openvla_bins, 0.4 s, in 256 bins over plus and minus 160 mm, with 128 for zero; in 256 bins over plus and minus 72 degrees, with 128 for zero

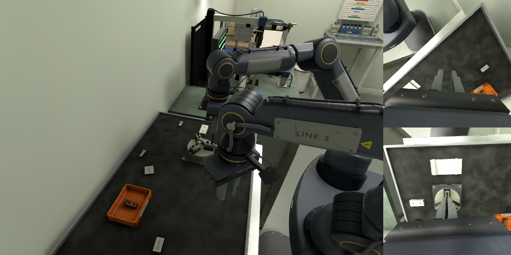R 76 5 728, -2 80 61, -22 59 -78, 4. L 83 153 511, -3 80 60, -87 27 -40, 20. Base. Camera 1530, 3 -80 -60

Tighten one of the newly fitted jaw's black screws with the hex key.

128 127 128 130 61 78 0 128 128 128 128 128 128 46 128 128 128
